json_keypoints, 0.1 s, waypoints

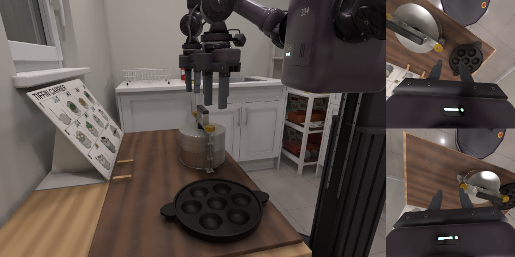R 432 -134 1011, 0 1 -100, -56 83 1, 41. L 377 131 1014, 0 0 -100, -60 80 0, 41. Base. Camera 428 645 1115, 1 -95 -31, -100 0 -2
{"right": {"points": [432.0, -134.5, 1130.6, 448.8, -159.1, 1010.3, 414.4, -108.3, 1010.8]}, "left": {"points": [376.8, 130.9, 1133.6, 358.3, 155.1, 1013.5, 395.2, 105.9, 1013.7]}, "base": [0.0, 0.0, 0.000]}

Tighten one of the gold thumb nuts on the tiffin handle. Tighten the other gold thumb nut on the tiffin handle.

{"right": {"points": [436.7, -153.6, 1140.6, 455.7, -176.7, 1020.4, 416.6, -129.4, 1020.8]}, "left": {"points": [373.6, 150.7, 1143.1, 352.6, 173.2, 1023.1, 394.2, 127.9, 1023.1]}, "base": [0.9, -0.3, 0.000]}
